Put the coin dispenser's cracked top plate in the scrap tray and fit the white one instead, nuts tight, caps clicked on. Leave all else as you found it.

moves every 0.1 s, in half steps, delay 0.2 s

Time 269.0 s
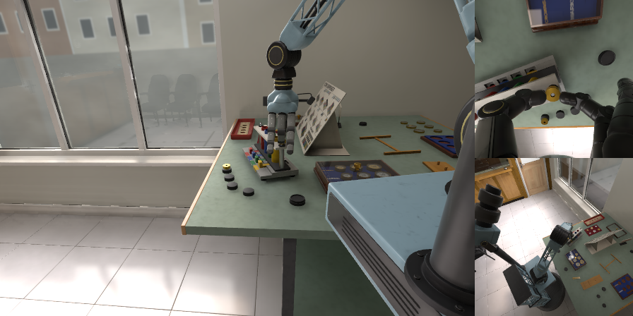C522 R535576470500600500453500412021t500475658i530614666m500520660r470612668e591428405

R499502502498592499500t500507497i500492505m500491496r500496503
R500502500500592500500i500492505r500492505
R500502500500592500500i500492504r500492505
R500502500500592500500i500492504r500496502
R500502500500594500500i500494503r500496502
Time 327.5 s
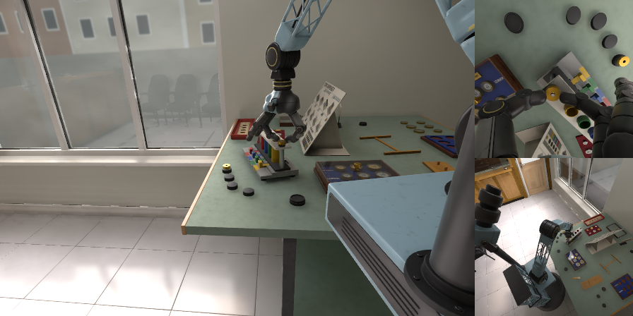C522 R535576471500600500417500555021t500475658i530611667m500520660r470615665e574426398

R500502500500498500500t500499500i500505496m500501500
R501502498500496500500
R501502498500490500500t500498500
R500500500500458500500t500498500m500502500
R498500499500424500500t500496500i500501500m500504500
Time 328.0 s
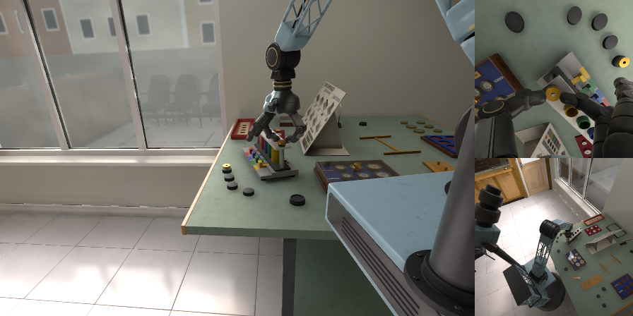C522 R535576471500600500415500552023t500474658i530614665m500521660r470615665e574426398

R501500498500410500500t500497500m500504500
R501500498500408500500t500498500i500504498m500504500r500504497
R500500500500408500500t500499500i500506495m500502500r500507494e527504513
R500500500498408499500t500501500i500507494r500507494
R499500497498408499500
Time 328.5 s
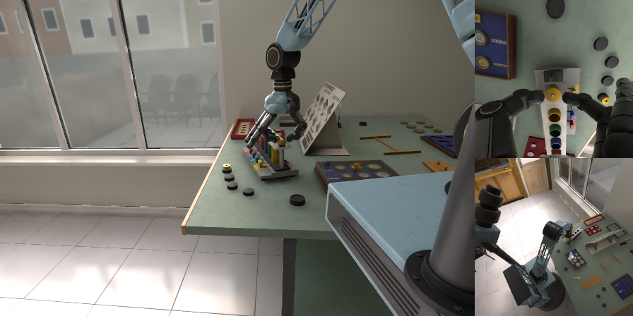C522 R535577471500600500403500474031t500471658i530618663m500526660r470618663e582426401

R503500499500408500500i500504497r500505496
R503500499499408502500r500505496
R503500499499414502500i500501499r500504496
R502500501500446500500
Rr500503497
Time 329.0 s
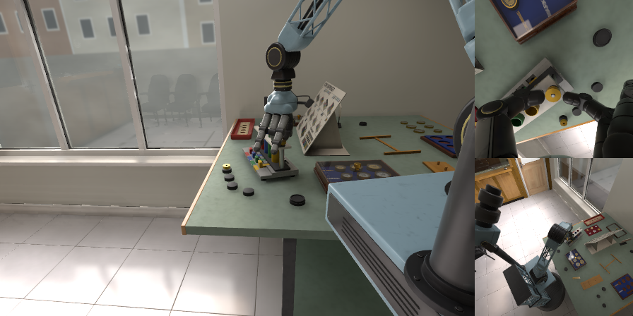C522 R535577471500600499458500409030t500472658i530624658m500526660r470623659e591429406

Ri500501499r500503497
hold
Rt500502500m500498500
Rt500505500m500495500r500504496
R498500499500502500500
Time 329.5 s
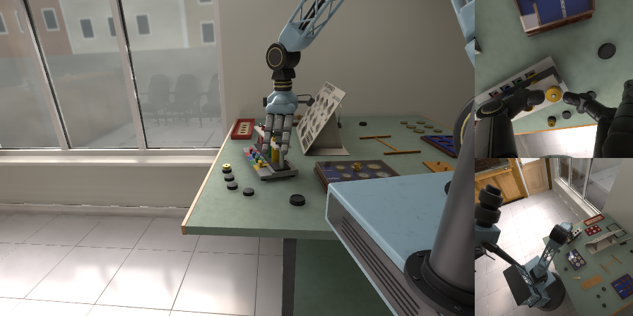C522 R535577471500600500465500406029t500473658i530624657m500525660r470620661e592429407

R499500497500504500500t500504500m500495500
R499498497500504500500t500498500m500495500
R499500497500504500500t500499500m500499500
R500500500500510500500t500502498i500498502m500496498r500503497
R501500503500540500500t500503498i500495504m500497498r500502498
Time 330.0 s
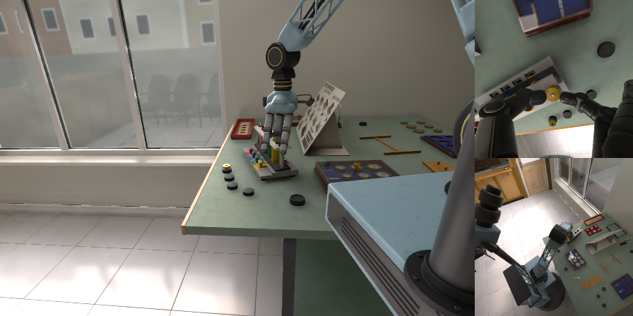C522 R535576470500600500462500407021t500474658i530624657m500519660r470620661e591429406

R499500502500574500500t500505498i500494505m500496498r500502499
R499500502500590500500i500495504m500494498r500502498
R499502502500594500500i500495504r500501499
R500502500500592500500t500505498i500495504m500493497r500498502
R499502502500592500500t500505498i500496503m500492497r500495504
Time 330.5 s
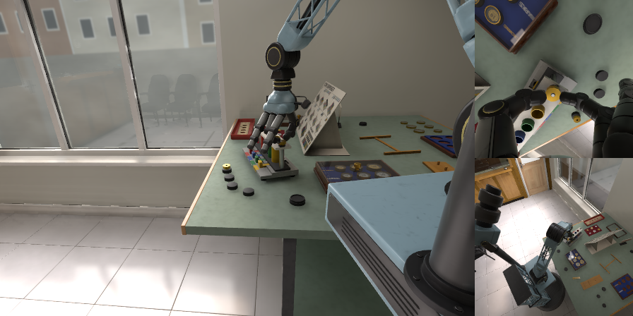C522 R535576471500600499410500457021t500475658i530617663m500520660r470620661e585427403

R499502502500592500500t500506497i500496503m500491496r500496503
R500502500500592500500
R501502498500592500500t500507497i500497502m500490496r500498502
R502502501500586500500t500508496i500497502m500489495r500496502
R502502501501554498500
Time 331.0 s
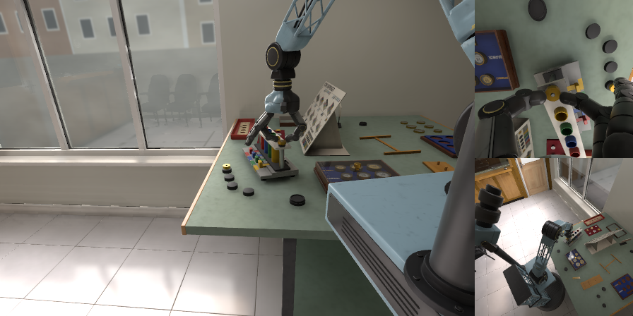C522 R535576471499600500409499542022t500475658i530612667m500520660r470615665e576426399

Rt500509496i500497502m500487494r500498501
R500502500500502500500i500497502m500486494r500496502
hold
Rt500510495i500497502m500485492r500495503
R500500500500500500500
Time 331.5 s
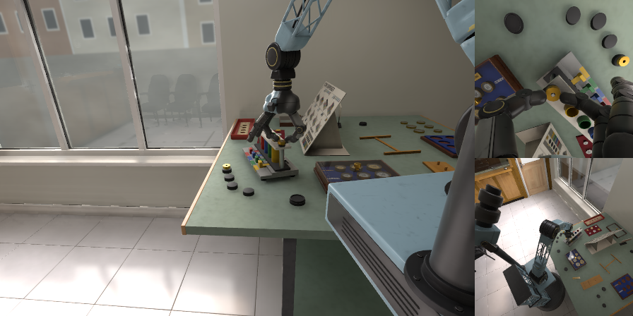C522 R535576471499600500417499556021t500475658i530608670m500520660r470608669e574426398

Rt500511495i500497502m500483492r500497502
Rt500512494m500483491r500497502
hold
Rt500511495i500498501m500484492r500498502
R500500500500498500500t500504498i500499500m500493497r500499500
R500502500500496500500t500499500i500501500m500500501r500501499
R500502500500496500500i500502499m500501500
R500502500500494500500t500499500
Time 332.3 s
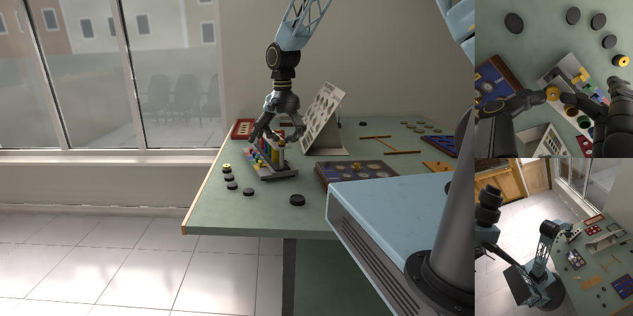C522 R535576471500600500416500555021t500475658i530604672m500520660r470603672e574426398

R501502498500466500500t500498500m500502500
R501502498500430500500t500497500m500503500
R500500500500412500500t500495500m500505500
R500500500500408500500t500497500
R499500497500408500500t500499500i500508495r500509495
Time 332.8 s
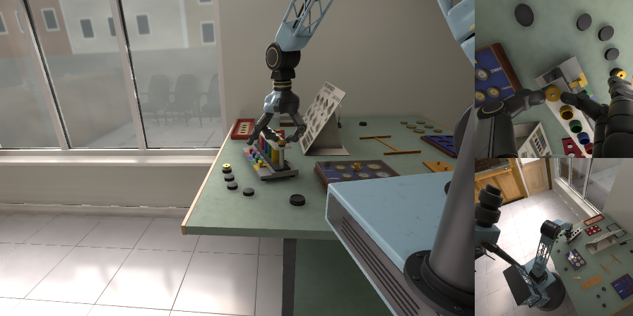C522 R535577471500600500402500521026t500473658i530606671m500522660r470605671e578426400

R499500497500408500500i500513491r500514491
R501500498500408500500t500501500i500513490r500513491
R501500498500408500500i500510492r500510492
R501500498500408500500i500507494r500507494
R501500498500410500500i500505496r500505496
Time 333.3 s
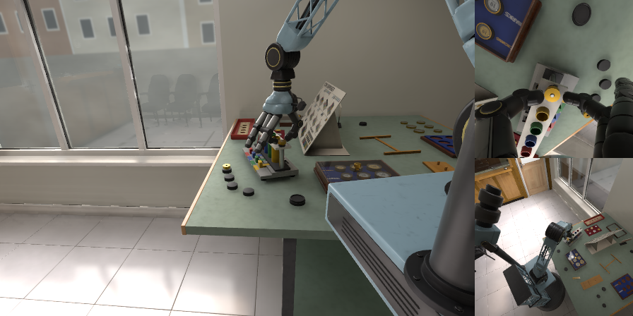C522 R535577470500600500422500437031t500471658i530618662m500526660r470618662e587428404

R502500501499440502500
R502500501499478502500
hold
hold
R500498500t500501500m500499500
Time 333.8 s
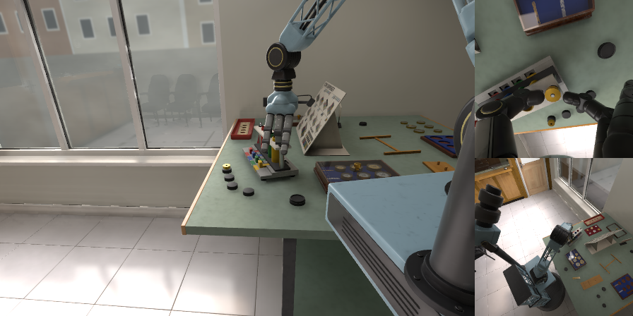C522 R535577470500600500466499406031t500472658i530625657m500526660r470624657e593429407

R500498500501502498500t500505500m500495500
R500498500501504498500
R500500500500504500500t500504500m500495500
R500500500500504500500t500499500m500495500
R500500500500510500500m500495500
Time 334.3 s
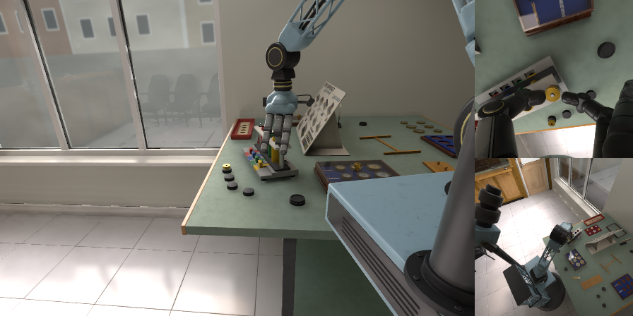C522 R535576470500600500463500407023t500475658i530625657m500521660r470624657e592429407

R500502500500540500500t500501499m500496498
R499502502500574500500t500503498i500498502m500495497r500497502
R499500502500590500500i500497503r500496503
R499502502500594500500i500497503r500495504
R501502503500594500500i500497502r500496504
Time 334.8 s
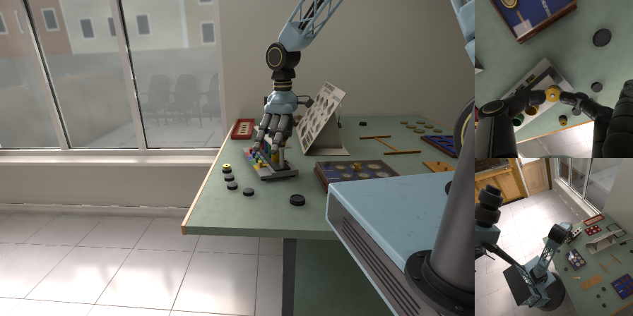C522 R535576470500600500431500428022t500474658i530624658m500519660r470622659e587428404

R501500503500592500500t500504499i500497502m500494498r500495504
R501500503500592500500t500505498i500498501m500492497r500495504
R502502501500592500500r500498501
R502502501500592500500t500506498i500503497m500491497r500497502
R502502501500586500500i500504497m500490496r500497502
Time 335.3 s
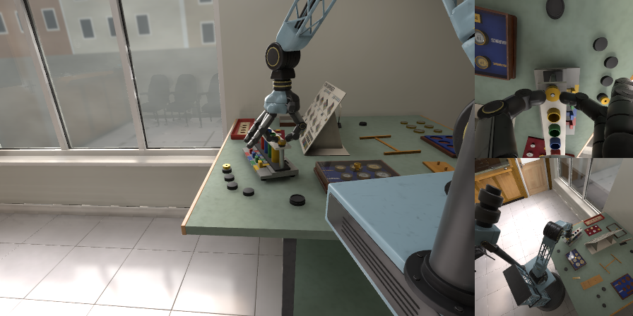C522 R535576471499600500401499517021t500475658i530613666m500520660r470615665e578426400

R502502501500552500500t500507497i500504497m500489495r500496503
R502502501500518500500m500488495r500496502
Rt500508496i500502498r500497502
Ri500501499m500487494r500497502
Rt500506497i500501499m500490496r500499501
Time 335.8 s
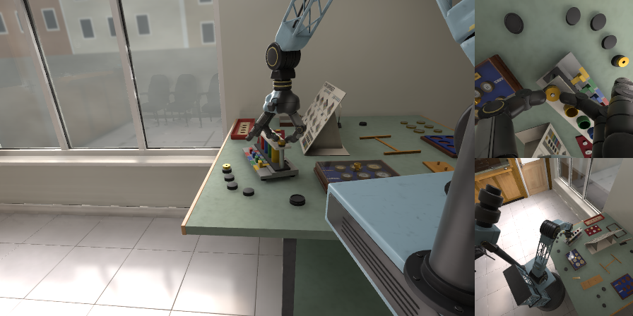C522 R535576471499600500417499556021t500475658i530614666m500519660r470610668e575426398

R500502500500498500500t500502499i500502498m500496499
R500502500500496500500t500499500m500501500r500501499
hold
R500502500498492499500t500499500m500502500
R500502500498462499500t500498500
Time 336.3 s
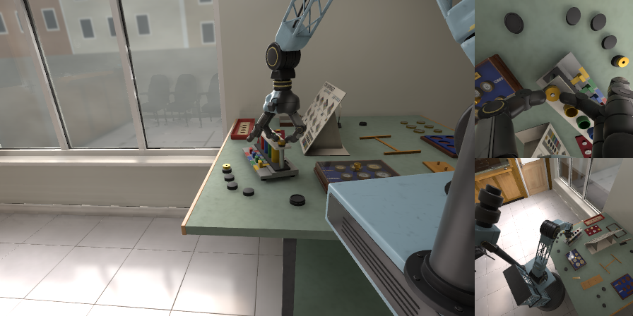C522 R535576471499600500416499554021t500475658i530610669m500520660r470609669e575426398

R501502498500432500500t500496500i500506496m500504500
R501500498500418500500t500495500
R501502498500416500500t500497500e522502509
R500502500500416500500t500500501i500507494m500502500r500507496
R499500497500418500500t500502500i500507495r500510493
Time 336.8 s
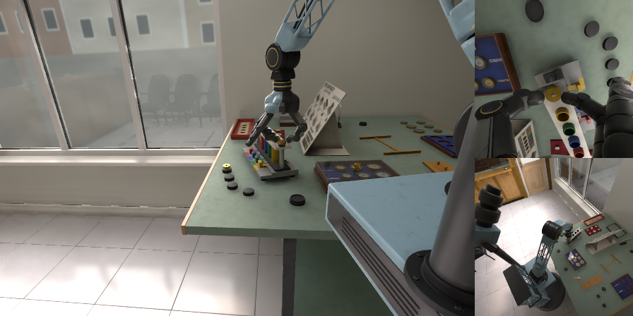C522 R535577471500600499400500506029t500471658i530613667m500524660r470610668e580427401

R501500498500418500500i500505496r500510492
R501500498500422500500i500505496
R500500500499452502500i500506494r500503497
hold
R500500500500500500500i500504496
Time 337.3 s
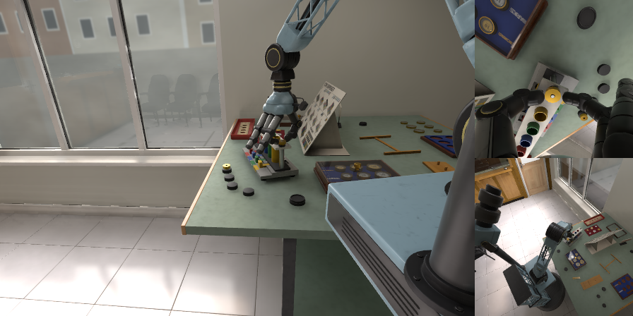C522 R535577471500600499424500435030t500472658i530621660m500525660r470617664e587428404

Ri500503497r500505495
Rt500502500i500505495m500498500r500510492
R500500500t500505500m500495500
hold
Rt500504500m500495500
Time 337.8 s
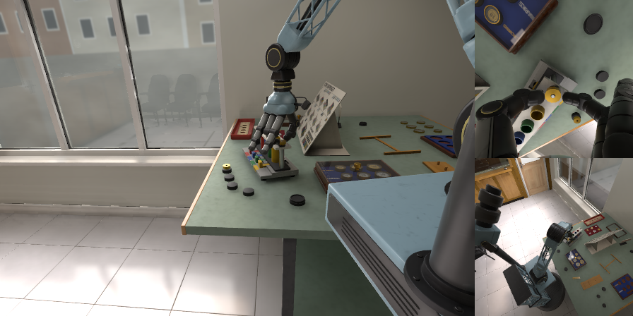C522 R535577471500600499424500434026t500474658i530619662m500523660r470620661e587428404

Rt500501499i500505495m500496498
Rt500502498i500503497m500495497r500500499
Rt500503498i500502498m500494497r500499501
Ri500502498m500495498r500499501
hold
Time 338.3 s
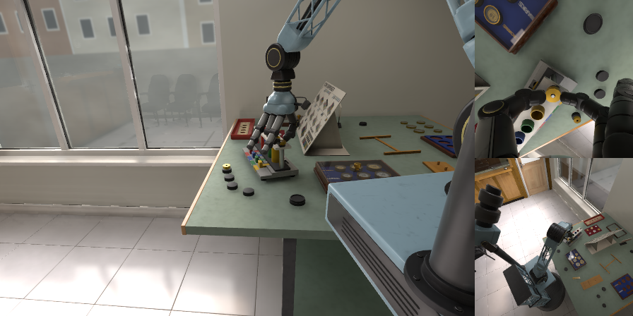C522 R535577471500600499424500435022t500475658i530617664m500520659r470620661e587428404

Ri500503497m500496499r500500499
Rr500499500
hold
R500502500500502500500r500497502
R500502500500514500500
R500500500500528500500
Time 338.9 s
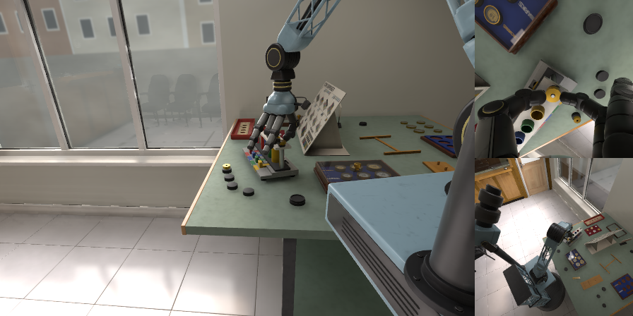C522 R535577471500600499423500436022t500475658i530614666m500520660r470618662e587428404

R500502500500534500500
R500502500500534500500
R500502500500536500500
R502504501500536500500
R500504500500536500500
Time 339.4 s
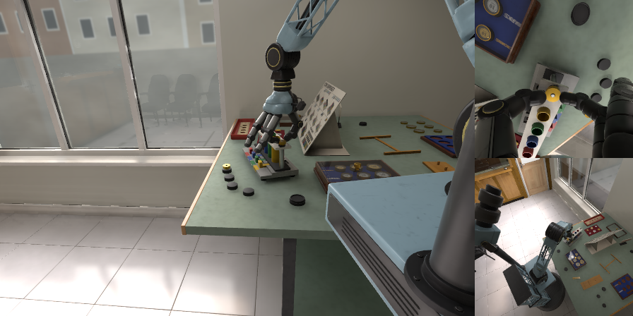C522 R535577471500600499408500460022t500475657i530614666m500520659r470617663e584427403

R501504498500536500500
R501504498500536500500
R500504500500536500500
R501502503500536500500
R502502501500536500500
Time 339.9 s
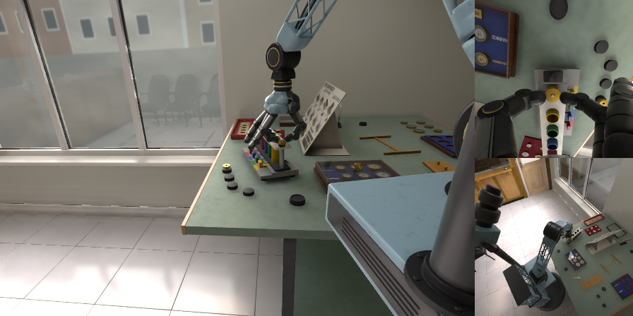C522 R535577471499600500400499493022t500475657i530614666m500520659r470617663e581427401

R502502501500536500500
R502502501500536500500
R502502501500536500500
R500502500498534499500t500504499i500505496m500495499r500499501
R500502500499534497500m500494498r500498502
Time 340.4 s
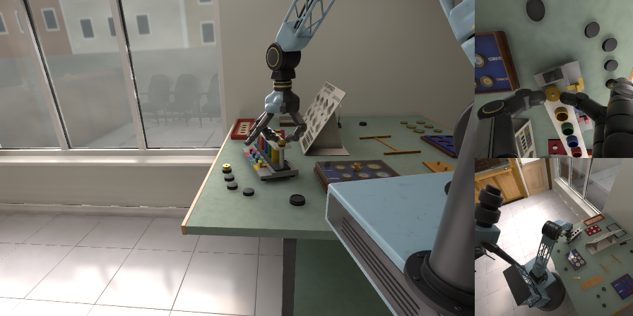C522 R535576471499600500404499529022t500475658i530614666m500520659r470617663e577426400

R502502501501534498500
R501504498500522500500t500504498i500503498r500498502
hold
Rt500505497i500501499m500493497r500498502
hold
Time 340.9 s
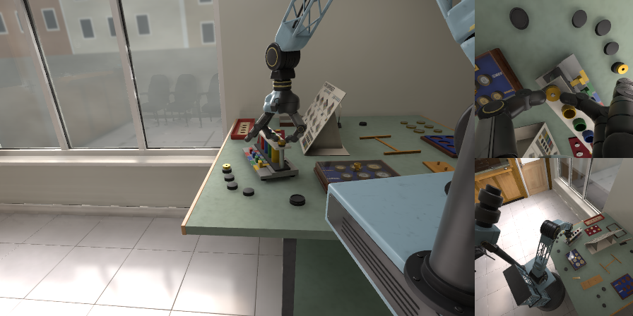C522 R535576471500600500411500546022t500475658i530618663m500520659r470615665e575426399

R500500500t500506497i500499501m500491497r500499500
Rt500507497i500497502r500502499
Rt500508497m500489496r500501499
Rt500509496i500498501m500488495r500497502
Rt500508497i500498502m500490496r500497502
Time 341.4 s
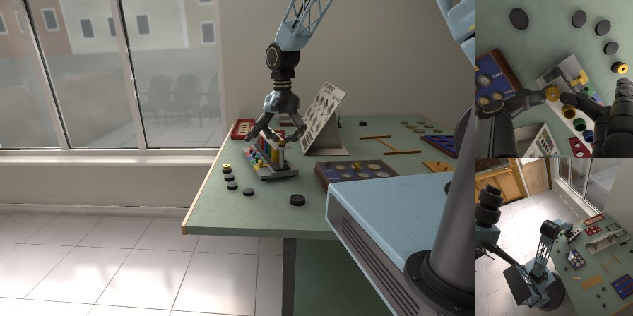C522 R535576471500600500411500546022t500475658i530614665m500520660r470614666e575426399

R500502500t500503498i500500501m500495498r500501500
R500504500500498500500t500499500i500501500m500500499r500503498
R500504500500496500500i500501499m500501500
R501504498500494500500t500499500
R501502498500466500500t500498500i500502498m500502500
R501500498500430500500t500496500i500505496m500503500
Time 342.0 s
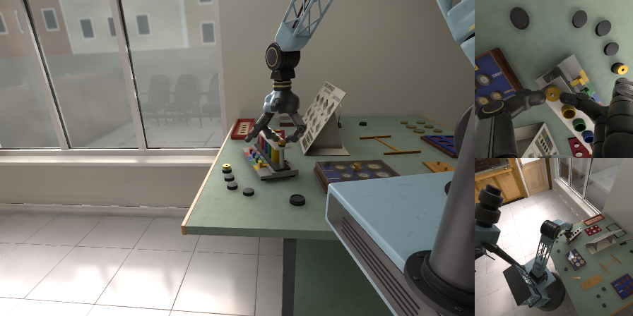C522 R535577471500600500411500545022t500474658i530613666m500520659r470615665e575426399

R503498499500412500500t500495500i500505496m500504500
R501498498500406500500t500498500i500509493r500504497
R501498498500406500500t500501500i500509493r500506495
R500498500500408500500i500509493r500507494
R500496500500420500500r500506495
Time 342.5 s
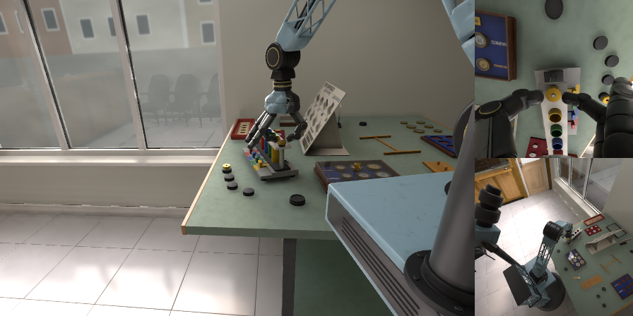C522 R535576470500600500406500467031t500471658i530618663m500525660r470618663e583427402

R500498500500456500500i500504496
R500500500499488502500i500504496r500502498
Ri500505496
R502500501500500500500i500503497r500501499
Ri500504497r500504496
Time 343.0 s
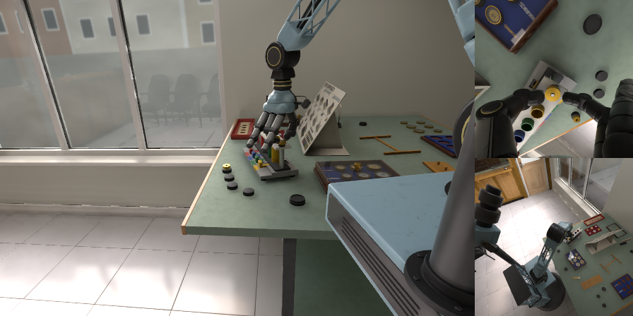C522 R535576471500600499425499434029t500472658i530621660m500525660r470622659e588428404

hold
Rt500503500m500498500r500503497
Rt500505500m500496500
R498500499
Rt500504500m500496500r500503497
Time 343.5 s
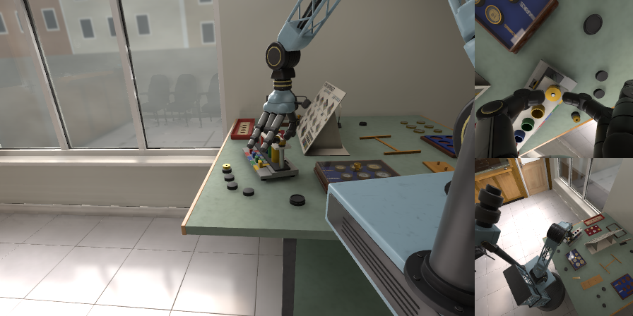C522 R535576471500600499425500434026t500474658i530624657m500523660r470622660e588428404

Rt500499500m500496501
Rm500496501
Rt500503498i500499500m500495498r500503497
Rt500509496i500497503m500488493r500499500
Rt500515492i500494505m500480487r500496503
Rt500516492i500493506m500479486r500494505
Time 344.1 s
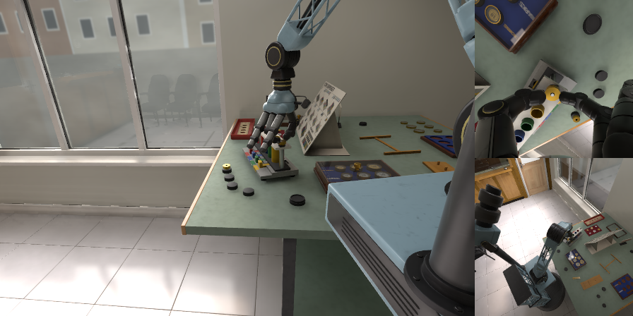C522 R535576470500600499425500434021t500474658i530621661m500519660r470619662e587428404

Rt500517492i500492506m500477486r500495504
Ri500492506r500496502
Ri500493505r500497502
Ri500494504m500476485r500497502
Rr500494504
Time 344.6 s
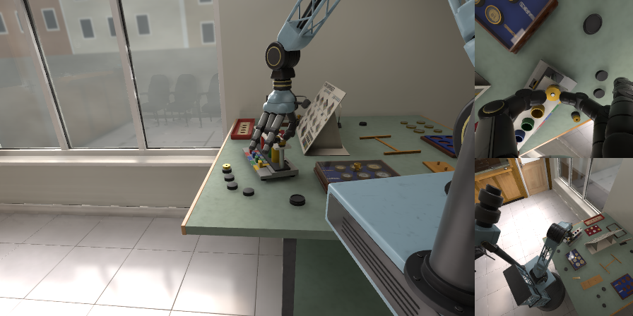C522 R535576471500600500425500434021t500475658i530611668m500520661r470609669e587427404

Rr500496503
Ri500497501r500498501
hold
Ri500496502r500501499
R500500500500504500500i500494503r500498501
R500500500500518500500
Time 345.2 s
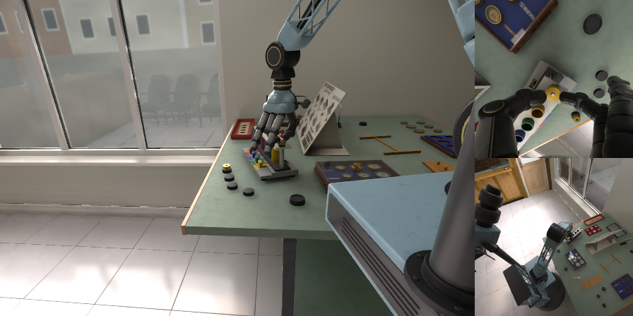C522 R535576471500600500425500434021t500475658i530604672m500520661r470605672e587427404

R500500500500530500500
R500500500499536502500i500496502r500497501
R500500500499536502500
R500500500500536500500i500497501r500497501
R500500500500532500500r500496502
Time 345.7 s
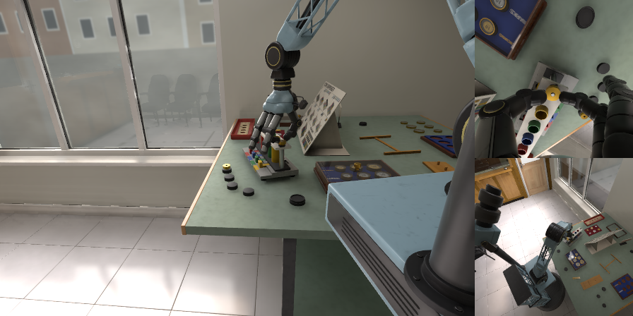C522 R535576471500600499412500453020t500476659i530597675m500519661r470601673e585427403

R500500500500524500500i500499500r500495502
R500500500500518500500
R500500500500514500500
R500500500500496500500
hold
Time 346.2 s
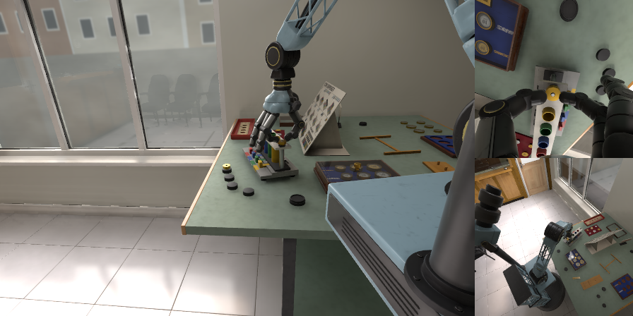C522 R535576471500600500404500473020t500476659i530595676m500519661r470596676e583427402

hold
hold
hold
Rt500510495m500485491r500499500
R500500500500502500500t500502499m500497499r500499500
R500500500500504500500t500499500m500501500r500501500
